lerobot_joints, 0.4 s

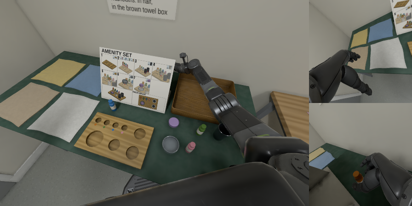R joints 53 22 -27 40 89 -48 0, 690 -197 88, 8 82 -57, 100 -9 0, 37, tips 15 11 125, 15 83 125, 6 43 75, -10 40 66, -22 39 59. L joints 14 68 37 107 74 -105 3, 350 520 328, 0 0 -100, -100 0 0, 96, tips 15 12 123, 21 -106 124, 4 -106 125, -13 -107 122, -28 -104 102. Torso joints 330. Base. Head -12 52. Camera 73 -14 594, 59 -13 -80, -21 -98 0
{"right_j1.pos": 53.1, "right_j2.pos": 22.2, "right_j3.pos": -26.6, "right_j4.pos": 40.4, "right_j5.pos": 89.3, "right_j6.pos": -48.1, "right_j7.pos": 0.5, "right_grip.pos": 39, "right_thumb_x.pos": 15.2, "right_thumb_y.pos": 10.7, "right_thumb_z.pos": 124.7, "right_index_x.pos": 15.3, "right_index_y.pos": 82.8, "right_index_z.pos": 125.5, "right_middle_x.pos": 6.2, "right_middle_y.pos": 43.2, "right_middle_z.pos": 74.7, "right_ring_x.pos": -10.3, "right_ring_y.pos": 40.2, "right_ring_z.pos": 66.1, "right_little_x.pos": -21.6, "right_little_y.pos": 39.2, "right_little_z.pos": 59.3, "left_j1.pos": 13.8, "left_j2.pos": 68.3, "left_j3.pos": 36.6, "left_j4.pos": 106.9, "left_j5.pos": 73.6, "left_j6.pos": -105.4, "left_j7.pos": 3.4, "left_grip.pos": 100, "left_thumb_x.pos": 15.0, "left_thumb_y.pos": 12.0, "left_thumb_z.pos": 123.1, "left_index_x.pos": 21.1, "left_index_y.pos": -105.6, "left_index_z.pos": 124.2, "left_middle_x.pos": 4.0, "left_middle_y.pos": -106.2, "left_middle_z.pos": 125.3, "left_ring_x.pos": -12.6, "left_ring_y.pos": -106.9, "left_ring_z.pos": 121.5, "left_little_x.pos": -28.1, "left_little_y.pos": -104.4, "left_little_z.pos": 102.2, "t1.pos": 330.1, "forward.pos": 0.0, "left.pos": 0.0, "turn_left.pos": 0.0, "pan.pos": -12.0, "tilt.pos": 52.1}

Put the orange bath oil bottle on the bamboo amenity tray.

{"right_j1.pos": 53.1, "right_j2.pos": 21.0, "right_j3.pos": -26.6, "right_j4.pos": 39.2, "right_j5.pos": 89.1, "right_j6.pos": -47.2, "right_j7.pos": -0.3, "right_grip.pos": 39, "right_thumb_x.pos": 15.3, "right_thumb_y.pos": 10.9, "right_thumb_z.pos": 124.7, "right_index_x.pos": 15.4, "right_index_y.pos": 83.5, "right_index_z.pos": 125.5, "right_middle_x.pos": 6.2, "right_middle_y.pos": 43.2, "right_middle_z.pos": 74.5, "right_ring_x.pos": -10.2, "right_ring_y.pos": 40.3, "right_ring_z.pos": 66.4, "right_little_x.pos": -21.1, "right_little_y.pos": 39.8, "right_little_z.pos": 59.8, "left_j1.pos": 13.8, "left_j2.pos": 68.3, "left_j3.pos": 36.6, "left_j4.pos": 107.0, "left_j5.pos": 73.6, "left_j6.pos": -105.4, "left_j7.pos": 3.5, "left_grip.pos": 100, "left_thumb_x.pos": 15.0, "left_thumb_y.pos": 12.0, "left_thumb_z.pos": 123.1, "left_index_x.pos": 21.1, "left_index_y.pos": -105.6, "left_index_z.pos": 124.2, "left_middle_x.pos": 4.0, "left_middle_y.pos": -106.2, "left_middle_z.pos": 125.3, "left_ring_x.pos": -12.6, "left_ring_y.pos": -106.9, "left_ring_z.pos": 121.5, "left_little_x.pos": -28.1, "left_little_y.pos": -104.4, "left_little_z.pos": 102.2, "t1.pos": 330.2, "forward.pos": 0.0, "left.pos": 0.0, "turn_left.pos": 0.0, "pan.pos": -12.0, "tilt.pos": 52.0}
